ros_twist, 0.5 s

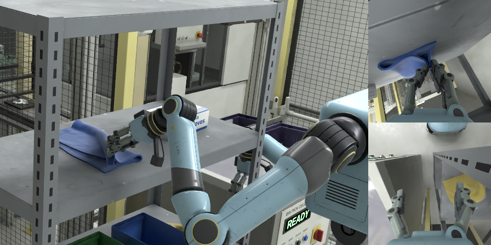R 515 -241 1100, 0 0 -100, 0 100 0, 104. L 525 428 1427, 76 21 -62, 7 92 39, 4. Camera -531 1491 2004, 58 -75 -31, -77 -64 10

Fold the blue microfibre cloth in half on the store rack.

right_twist: {linear: {x: 0.000, y: 0.000, z: 0.000}, angular: {x: 0.00, y: 0.00, z: 0.00}}
right_gripper: {position: 0.104}
left_twist: {linear: {x: 0.000, y: -0.001, z: -0.003}, angular: {x: 0.01, y: 0.01, z: 0.00}}
left_gripper: {position: 0.000}
